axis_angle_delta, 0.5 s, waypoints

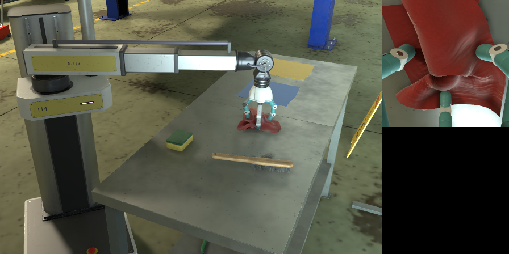R 332 760 15, 0 0 -100, 85 52 0, 85, tips 0 -51 147, 44 26 146, -43 25 146. Camera 1637 34 792, -83 28 -48, 32 95 0

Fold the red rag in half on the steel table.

position: 0.0 0.0 -0.2; rotation: -0.20 0.98 -0.05 0.4; gripper: 8.5; thumb: 0.0 0.0 0.0; index: 0.0 0.0 0.0; middle: -0.2 0.0 0.1
